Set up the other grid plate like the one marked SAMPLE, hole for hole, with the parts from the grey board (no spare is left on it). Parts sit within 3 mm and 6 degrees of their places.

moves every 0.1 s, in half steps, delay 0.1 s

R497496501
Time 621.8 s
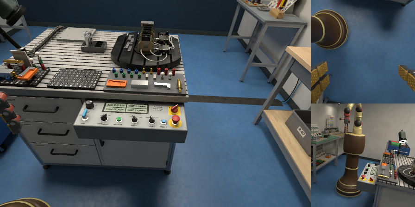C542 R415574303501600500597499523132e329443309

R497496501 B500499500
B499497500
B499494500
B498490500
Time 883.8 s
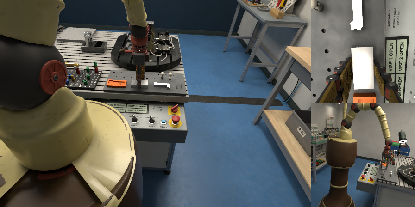C542 R479642447499600499499499400041e465484393

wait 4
R499490497
R497480497
R499466497501500498500
R497452497
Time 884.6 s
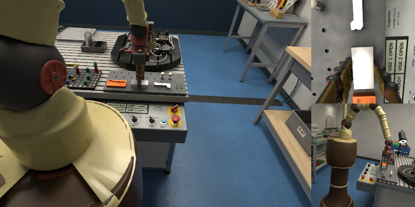C542 R479641446499600499500499400041e465483392

R495440496
R483436499499502497500
R452454501
R418478505
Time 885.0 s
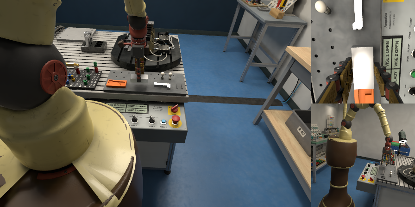C542 R477631446500600499500499400041e462476387

R396494506
R390496508
R389498506
R390498504501500503500
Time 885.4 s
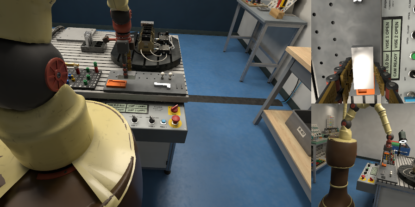C542 R459628448502600498499499400041e451474388

R391498502
R393498503
R392498505
R391496506
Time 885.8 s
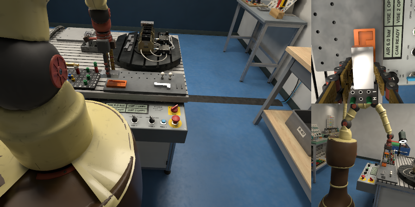C542 R437629449501600499499499400041e439474388

R388494508
R387494505
R390494504
R392494505
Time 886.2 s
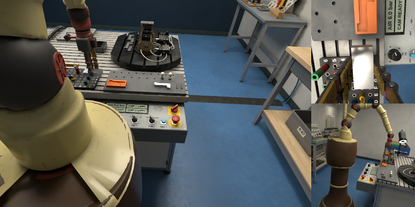C542 R415629450501600499499499400041e427476389

R397494507
R404494506
R418494505
R431494504
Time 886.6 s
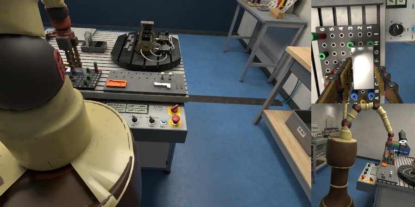C542 R393629451501600499499499400041e416478389

R445496503
R453494504
R461496501
R469496502
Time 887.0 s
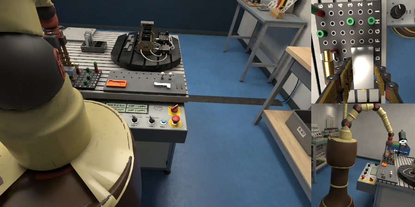C542 R380629452501600499499499400041e409481389

R478498502
R485502500
R494506498
R498504499
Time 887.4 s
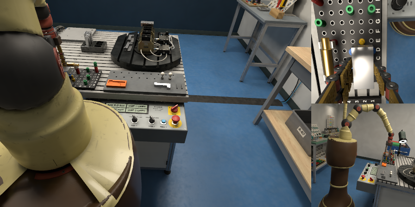C542 R375630453501600499499499400041e406482389

R503504499
R503502499
R503502499
R503500499
